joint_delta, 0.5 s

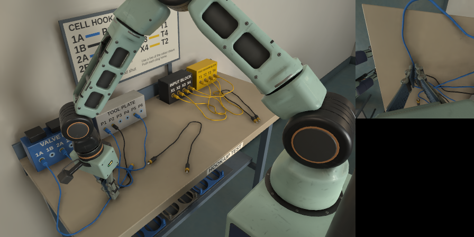R joints -13 46 28 105 -44 45 139, 447 229 21, 6 -16 -98, 94 34 0, 3. Torso joints 413. Base. Camera -83 446 620, 61 -56 -55, -69 -72 -4

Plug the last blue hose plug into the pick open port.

R475493507496512513513497 B500500500
